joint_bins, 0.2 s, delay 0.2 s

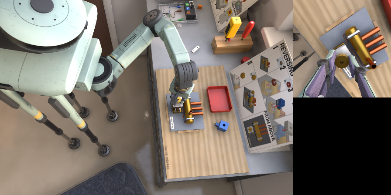R joints -60 102 60 122 64 108 40, 580 -14 106, 2 1 -100, 95 -32 1, 27. Torso joints 558. Base. Camera 510 -438 1053, -7 39 -92, 98 17 0

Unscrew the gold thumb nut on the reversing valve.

123 135 132 128 124 120 88 3 128 128 128 128
